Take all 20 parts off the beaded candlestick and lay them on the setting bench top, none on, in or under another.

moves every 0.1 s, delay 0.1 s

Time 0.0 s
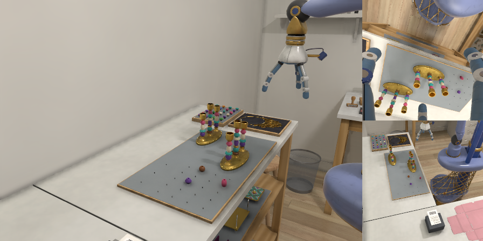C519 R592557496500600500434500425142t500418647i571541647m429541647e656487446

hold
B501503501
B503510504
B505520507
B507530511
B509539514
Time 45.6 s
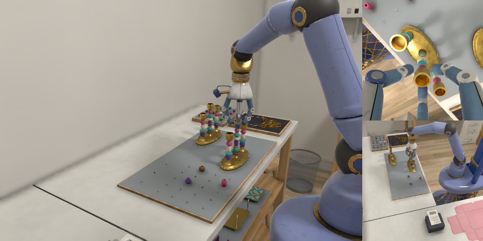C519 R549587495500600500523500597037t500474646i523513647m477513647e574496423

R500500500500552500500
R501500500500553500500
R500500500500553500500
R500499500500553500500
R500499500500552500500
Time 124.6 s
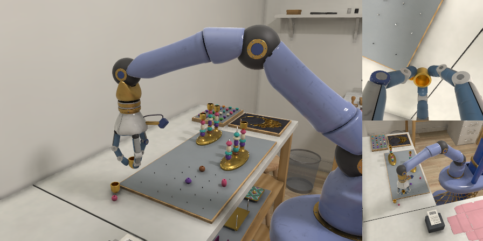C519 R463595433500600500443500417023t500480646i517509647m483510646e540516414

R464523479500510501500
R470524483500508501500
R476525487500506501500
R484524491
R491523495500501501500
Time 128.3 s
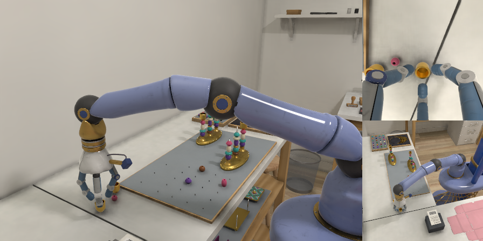C519 R443614421500600500430500429035t500475646i522513647m478513647e524541409

R519471513500509499500
R526471519500518499500
R532473523500528500500
R536475526500536500500e526463499
R537478528500541499500t500499500m499500500
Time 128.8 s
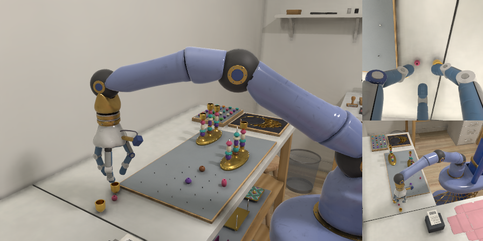C519 R454599429499600501413500450035t500475646i522513647m478513647e533524411

R537481528500544499500
R536484527500545499500
R534486526500545500500
R533488526500545499500
R532488525499545499500
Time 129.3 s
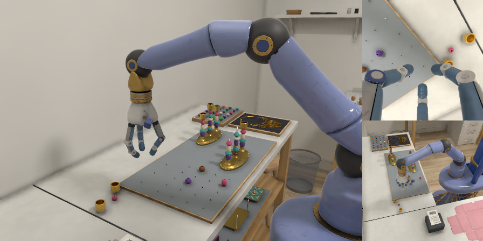C519 R473589444499600501404499529036t500474646i522513647m477513647e546509411

R532489524500545499500i501500500
R531490523500545500500
R530492522500545500500
R530493523500545499500
R530493523500545499500
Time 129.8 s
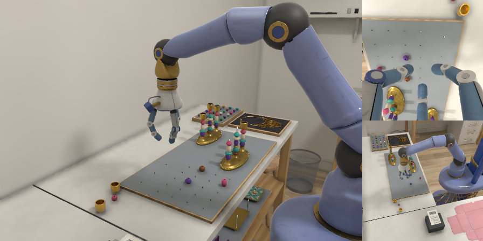C519 R490584458499600500458500591036t500474646i523513647m477513647e555503411

R530492522500544499500
R530493522500545499500e505496497
R529494523501545500500
R529495523501545500500
R530495523500545499500
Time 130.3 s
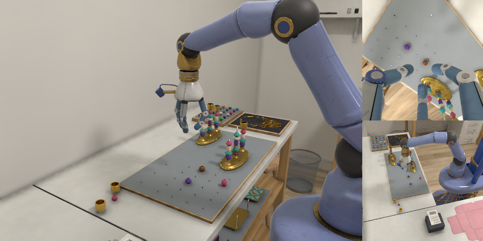C519 R506580470500600500540500592036t500474646i523513647m477513647e559500410

R531495523500544499500
R531495524500544500500
R533496525500544500500
R535497526500545499500
R536498526500545499500
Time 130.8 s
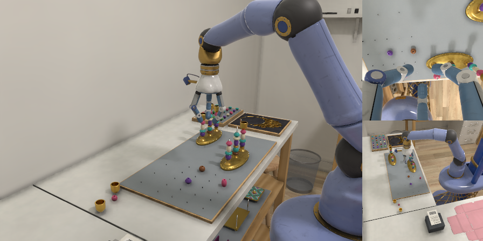C519 R523578483499600500595501531036t500474646i523513647m477513647e560499413

R538498528500544500500
R539499529500543500500
R539501529501539499500e492510516
R537503527501534499500
R532505524500528500500
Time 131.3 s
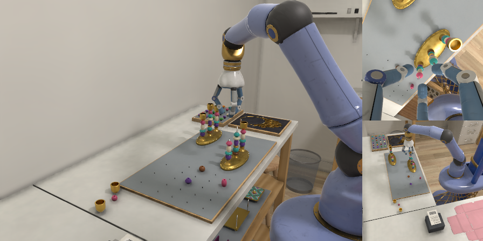C519 R543577498499600499588500453036t500474646i523513647m477513647e558503420

R528507521500521500500
R521511516500512499500
R515514511501505499500
R508517506501502500500
R503519502
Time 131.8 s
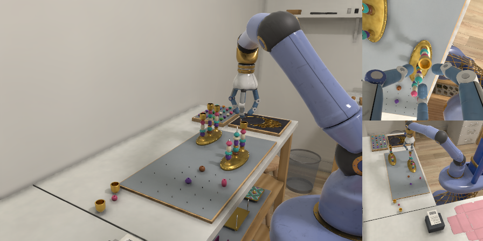C519 R557582509500600499568500426036t500474646i523513647m477513647e557507429

R500519500
R500518500
R500514500
R500510500
hold
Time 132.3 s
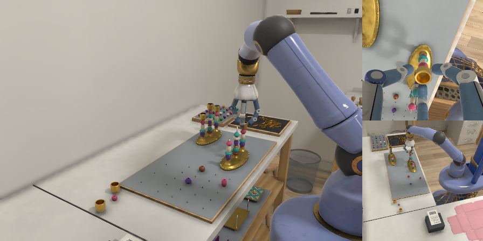C519 R557592509500600500567500426036t500474646i523513647m477513647e555509431

hold
hold
Rt500504501i495497500m504498500
R501500499
Rt500505500i495497500m504498500
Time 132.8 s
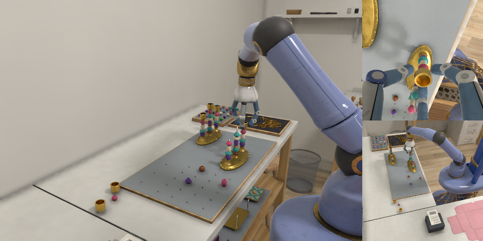C519 R557593509500600500567500426032t500476647i521512647m479512647e555510431

Rt500506500i495497500m505498500
Rt500506500i495497500m504498500
Rt500501499i498499499m501499499
Rt500505497i492496496m507496497
Rt500510495i486492492m512493493
Rt500513494i483491491m515491492
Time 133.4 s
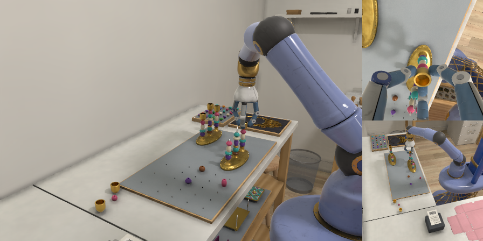C519 R558593509500600500567500426025t500480647i517510647m482510647e555510430

hold
R500499500500494500500
R500499500500484500500
R500499500500471500500
R500499500500458500500
